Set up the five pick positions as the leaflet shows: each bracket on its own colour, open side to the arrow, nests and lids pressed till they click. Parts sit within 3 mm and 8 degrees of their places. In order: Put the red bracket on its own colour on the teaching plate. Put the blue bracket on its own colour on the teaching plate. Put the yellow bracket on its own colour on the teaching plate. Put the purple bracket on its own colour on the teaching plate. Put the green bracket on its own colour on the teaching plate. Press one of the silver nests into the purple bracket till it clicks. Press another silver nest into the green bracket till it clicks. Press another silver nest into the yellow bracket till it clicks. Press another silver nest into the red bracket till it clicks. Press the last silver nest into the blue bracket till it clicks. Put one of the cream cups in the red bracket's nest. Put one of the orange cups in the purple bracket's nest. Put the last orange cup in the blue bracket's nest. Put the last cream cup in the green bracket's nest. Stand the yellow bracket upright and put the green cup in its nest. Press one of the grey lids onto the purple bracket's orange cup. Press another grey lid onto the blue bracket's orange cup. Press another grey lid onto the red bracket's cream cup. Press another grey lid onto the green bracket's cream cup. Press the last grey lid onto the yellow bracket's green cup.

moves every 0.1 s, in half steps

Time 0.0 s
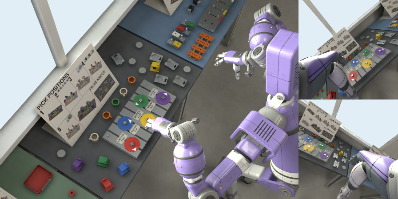C562 R591827453500600500425500566096t515488623i521606624m504606625r487607622e635797505 L516841385500600500575500434096t515512623i521394624m504394625r487393622e554842317

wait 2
Li501500500r500511501
Li502500500m501500500r500542494
Li502500500m502500500r502563467
Lr503551448
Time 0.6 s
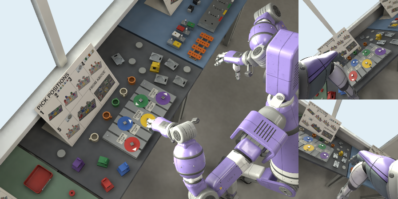C562 R591827453500600500425500566096t515488623i521606624m504606625r487607622e635797505 L516841385500600500575500434096t515512623i523395624m505394625r488437614e554842317

Lr503524456
Lr501504478
Lr500501493
Lr500499496
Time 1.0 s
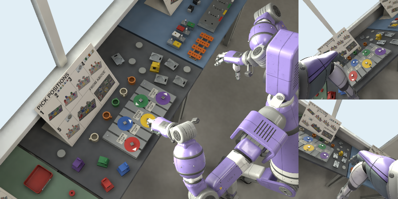C562 R591827453500600500425500566096t515488623i521606624m504606625r487607622e635797505 L516841385500600500575500434096t515512623i523394624m506394625r490461569e554842317

Lr500499497
Ri501500500r500489501
Ri502500500m501500500r500458494
Ri502500500m502500500r502437467
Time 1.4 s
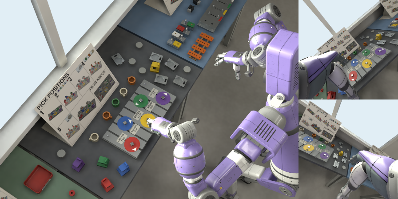C562 R591827453500600500425500566096t515488623i522605624m504606625r487590622e635797505 L516841385500600500575500434096t515512623i523394624m506394625r490460566e554842317

Rr503449447
Rr502477457
Rr501496479
Rr500499493
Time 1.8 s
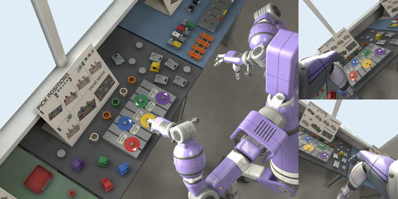C562 R591827453500600500425500566096t515488623i523606624m506606625r490540571e635797505 L516841385500600500575500434096t515512623i523394624m506394625r490460566e554842317

Rr500500495
B503502501
Rr500501498 B512507505
B524513511
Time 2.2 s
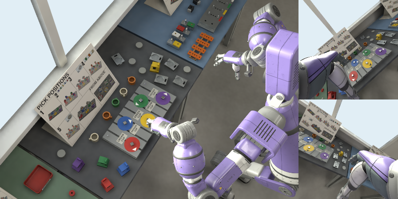C562 R589827453500600500424500565096t515488623i523606624m506606625r490540566e633797506 L514840384500600500576500435096t515512623i523394624m506394625r490460566e552842316

B535520516
B544526519
B551530522
B553531523
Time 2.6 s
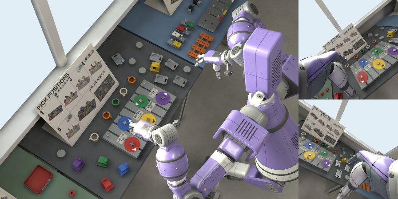C562 R565827453500600500421500561096t515488623i523606624m506606625r490540566e606797508 L494841380500600500579500439096t515512623i523394624m506394625r490460566e537842315

B554532524
B552531523
B548528521
B540523518
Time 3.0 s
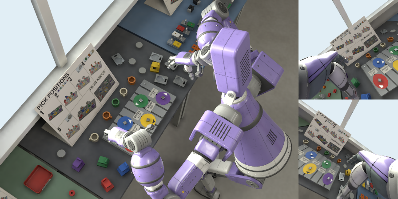C562 R535828451500600500417500556096t515488623i523606624m506606625r490540566e573797509 L469841374500600500583500445096t515512623i523394624m506394625r490460566e517842311

B531518514
B519511509
B507504504
hold
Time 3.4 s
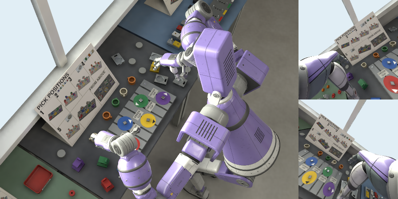C562 R522828450500600500415500553096t515488623i523606624m506606625r490540566e559797508 L459841370500600500585500447096t515512623i523394624m506394625r490460566e509842309

hold
hold
hold
hold
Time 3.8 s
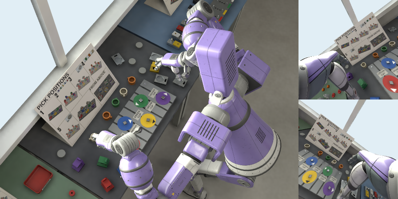C562 R523827450500600500415500553096t515488623i523606624m506606625r490540566e559797508 L460841370500600500585500447096t515512623i523394624m506394625r490460566e509842309

hold
hold
hold
R500498500 L500498500
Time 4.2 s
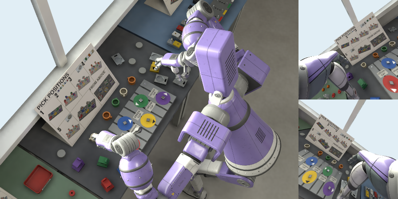C562 R523827450500600500415500553096t515488623i523606624m506606625r490540566e559797508 L460841370500600500585500447096t515512623i523394624m506394625r490460566e509842309

R500488500e502488498 L500488500e500490500
R502472500e504474498 L500472500e500474500
R502458500e506460496 L500458500e502460500
R500456500e506458498 L500454500e502456498
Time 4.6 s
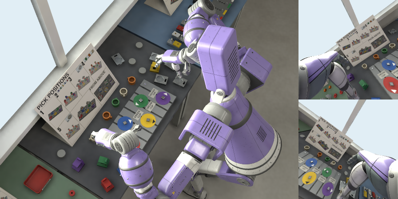C562 R524820450500600500415500553096t515488623i523606624m506606625r490540566e560792508 L460834370500600500585500447096t515512623i523394624m506394625r490460566e509837309

R498462500e504464498 L500462500e504460498
R498476500 L500476500e504472496
L500496500e502492498
R500502500
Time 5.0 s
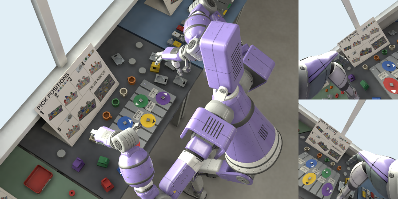C562 R523816450500600500415500553096t515488623i523606624m506606625r490540566e561787508 L460830370500600500585500447096t515512623i523394624m506394625r490460566e509831309

hold
R500498500
hold
R500500500
R502504498498500498500
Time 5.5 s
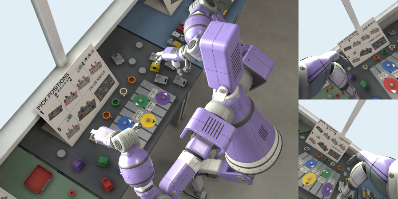C562 R523816450500600500415500553096t515488623i523606624m506606625r490540566e561787508 L460830370500600500585500447096t515512623i523394624m506394625r490460566e509831309

R502508492492498496500
R505514484484496491500
R511520479477494487500
R516524471469492482500e505530516
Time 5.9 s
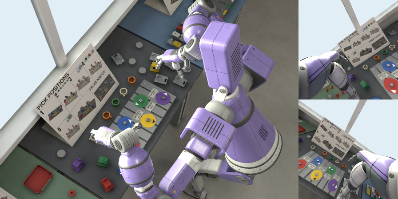C562 R525819446506599490414511550096t515488623i523606624m506606625r490540566e560791509 L460830370500600500585500447096t515512623i523394624m506394625r490460566e509831309

R520524461461490480500e507536518
R524522453455490476500e505546520
R529516449447492471500e505554518
R535506444440492469500e509564520
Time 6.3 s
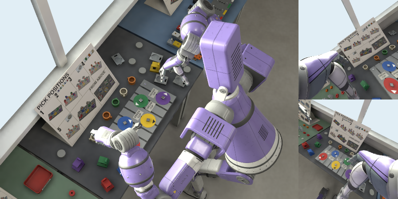C562 R531823435525588460416540536096t515488623i523606624m506606625r490540566e561800513 L460830370500600500585500447096t515512623i523394624m506394625r490460566e509831309

R537494442432494466500e513574521
R537476442424498462500e519574519
R533456450418500458500e525580519
R526434461412504453500e529588516
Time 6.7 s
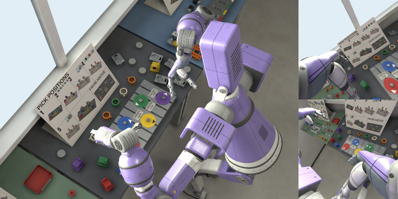C562 R540817422545545423431572502096t515488623i523606624m506606625r490540566e565816517 L460830370500600500585500447096t515512623i523394624m506394625r490460566e509831309

R513416479408510451500e537588514
R496400502403516447500e546590510
R474394533401522443500e556590507
R450398568399526439500e562588503
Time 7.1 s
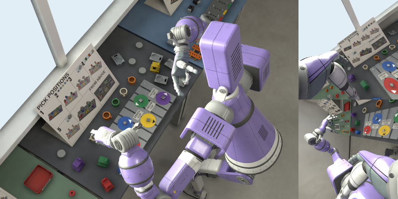C562 R539794421538469413458578454096t515488623i523606624m506606625r490540566e574834519 L460830370500600500585500447096t515512623i523394624m506394625r490460566e509831309

R427412602397530433500e570586500
R409440633399534431500e574580494
R393474665400540425500e585576488
R388520688402542419500e589568485
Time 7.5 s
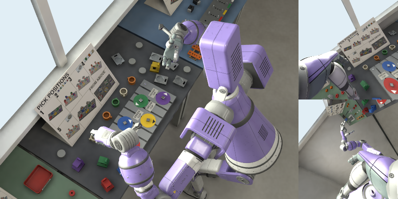C562 R518778450487410458473544415096t515488623i523606624m506606625r490540566e590850518 L460830370500600500585500447096t515512623i523394624m506394625r490460566e509831309

R396572699406542417500e589556483
R409622702408542413500e591546481
R436660697410540411500e593534481
R474684695405538409500
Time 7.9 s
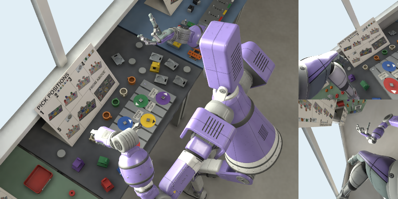C562 R497802496431434528460503408096t515488623i523606624m506606625r490540566e610859515 L460830370500600500585500447096t515512623i523394624m506394625r490460566e509831309

R518678683398534417500
R559660669392532428500e597486489
R588638647391536438500e593474491
R600608615402536451500e580464494
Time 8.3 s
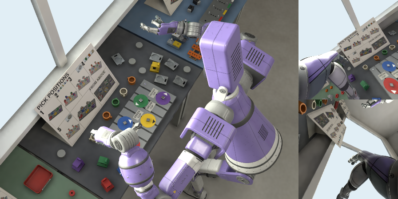C562 R507839533427515567433469433096t515488623i523606624m506606625r490540566e630856513 L460830370500600500585500447096t515512623i523394624m506394625r490460566e509831309

R605586592412538459500e568454498
R601566567422538466500e558456497
R596548549430538468500e548450500
R588534533435538471500e540446504
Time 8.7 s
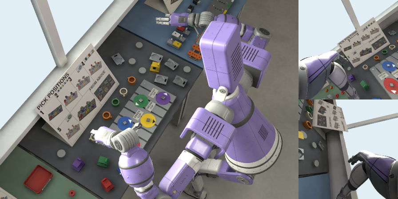C562 R530857548456570557411462477096t515488623i523606624m506606625r490540566e644846513 L460830370500600500585500447096t515512623i523394624m506394625r490460566e509831309

R575522516443534475500e530448506
R566514505447532477500e522448507
R556506497453530480500e516448509
R545500490459528482500e512452509
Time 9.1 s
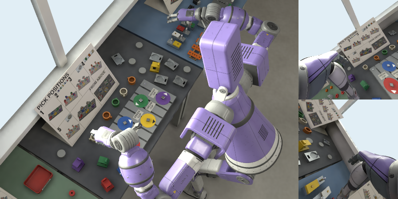C562 R546861549480593532404475511096t515488623i523606624m506606625r490540566e649835514 L460830370500600500585500447096t515512623i523394624m506394625r490460566e509831309

R535498486463524484500e506458508
R529496483467520484500e499458510
R523496483475516485500e500470508
R517494483479514487500e498474508
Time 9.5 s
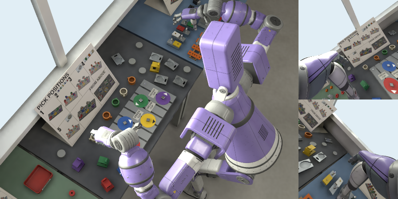C562 R553861545494599511405491530096t515488623i523606624m506606625r490540566e650828515 L460830370500600500585500447096t515512623i523394624m506394625r490460566e509831309

R513494485482512491500e498476506
R509496488488508493500
R504496492492504496500
R502498496496502498500
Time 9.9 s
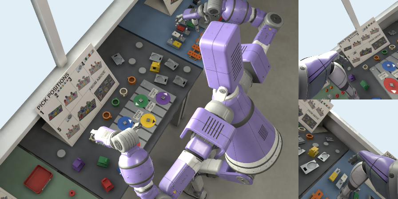C562 R555860541499600501407499537096t515488623i523606624m506606625r490540566e650824516 L460830370500600500585500447096t515512623i523394624m506394625r490460566e509831309

hold
hold
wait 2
L498506502500502498500
L498514502500506498500e504504498
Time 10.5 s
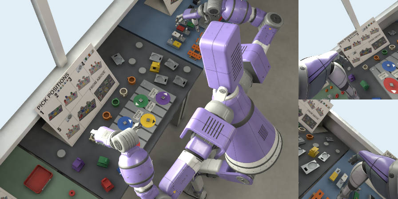C562 R555860541500600500407500537096t515488623i523606624m506606625r490540566e650824516 L460830370501600500585500447096t515512623i523394624m506394625r490460566e509831309

L496520500500508496500e510506493
L496528498502510496500e512508495
L494534498502514494500e516510491
L494542498502516494500e519508489
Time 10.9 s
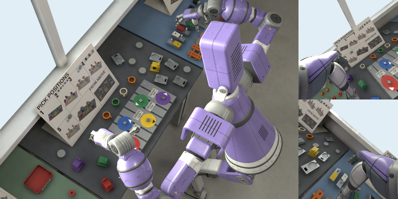C562 R555860541500600500407500537096t515488623i523606624m506606625r490540566e650824516 L459836370504600501580497440096t515512623i523394624m506394625r490460566e512832307

L492546494502516494500e521508487
L493550490504516494500e525508485
L493552486504514496500e527504485
L493556482504514496500e531506484
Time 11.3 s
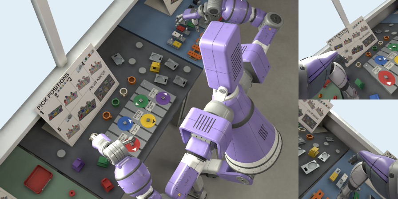C562 R555860541500600500407500537096t515488623i523606624m506606625r490540566e650824516 L458847368508600503572496431096t515512623i523394624m506394625r490460566e517834304

L493558478504514498500e533502482
L493558472504512500500e535496480
L494554466504510502500e535490480
L494552462502508502500e533488482
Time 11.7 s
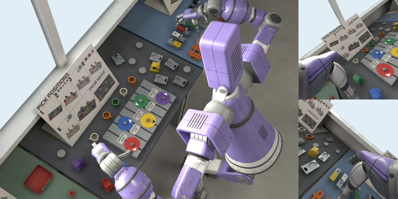C562 R555860541500600500407500537096t515488623i523606624m506606625r490540566e650824516 L457859363509599505565498424096t515512623i523394624m506394625r490460566e524833300

L492550458500504504500e531486484
L494544458500504506500e531484484
L494540456498504506500e527482485
L494534456496502506500e523480487
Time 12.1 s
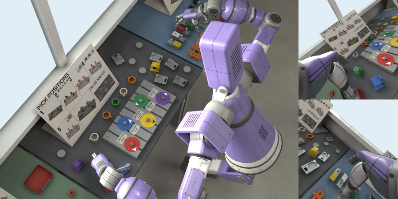C562 R555860541500600500407500537096t515488623i523606624m506606625r490540566e650824516 L455869353506600504563500422096t515512623i523394624m506394625r490460566e530830297

L494528460496500506500e521480489
L496524464496500506500e518482491
L498518468496500506500e514482493
L497514476496500504500e510486495
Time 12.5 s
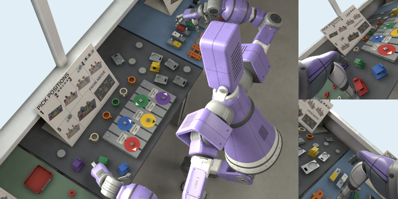C562 R555860541500600500407500537096t515488623i523606624m506606625r490540566e650824516 L454874345501600501563500422096t515512623i523394624m506394625r490460566e534825295

L497510484e502492498
L499506490498500502500
hold
hold
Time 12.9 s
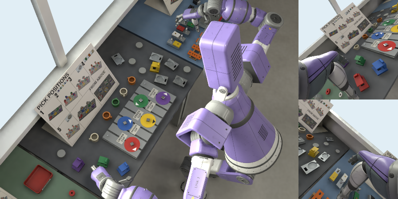C562 R555860541500600500407500537096t515488623i523606624m506606625r490540566e650824516 L454875343500600500563500422096t515512623i523394624m506394625r490460566e535825295

L500508502500502500500t500499500i501503501m500501500
L500518502t500494501i500510501m500507500
L500532502t500488501i500515501m500512500
L502538500t500486501i500512500m500512500
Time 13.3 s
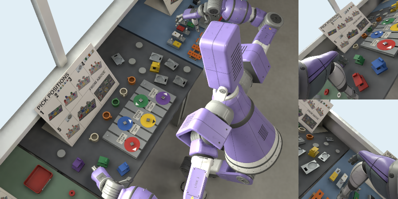C562 R555860541500600500407500537096t515488623i523606624m506606625r490540566e650824516 L454879343500600500562500421088t515506624i523405626m506400625r490460566e534825295

L502530500t500488500i500510500m500512500
L500520500t500491500i500504500m500510500
L498510500t500494500i500504500m500505500
L500506500t500496500i500501500
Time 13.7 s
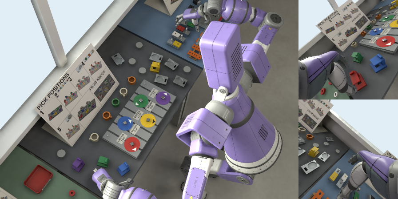C562 R555860541500600500407500537096t515488623i523606624m506606625r490540566e650824516 L454884343500600500562500421064t515493624i523414626m506413625r490460566e534825295

L500502500t500488500i500506500m500504500r500500498
Lt500497500i500501500m500502500r500500499
Lt500502500r500500501
Lr500500501
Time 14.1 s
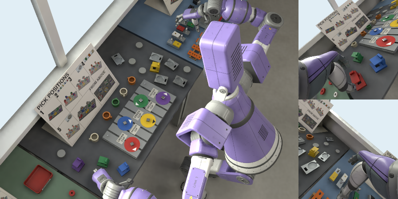C562 R555860541500600500407500537096t515488623i523606624m506606625r490540566e650824516 L454884343500600500562500421056t515488624i523416626m506416625r490460565e534825295

L500502500
L500512500
L500524500
L502538500
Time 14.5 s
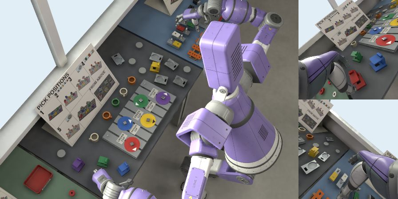C562 R555860541500600500407500537096t515488623i523606624m506606625r490540566e650824516 L454887343500600500562500421060t515491624i523415626m506415625r490460566e534825295

L502546500502498500500
L500550500e488496503
L496548502500500500500
L496540502
